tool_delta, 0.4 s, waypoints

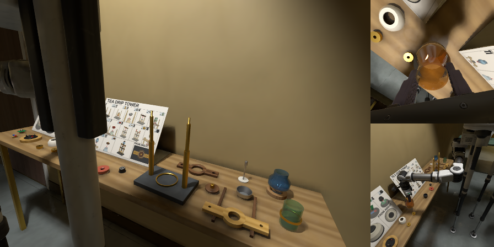R -591 295 863, 0 100 0, 84 0 54, 49. Base. Camera 432, 2 28 96, 100 -6 0

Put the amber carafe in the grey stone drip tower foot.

R473516421500500500487 B500500500
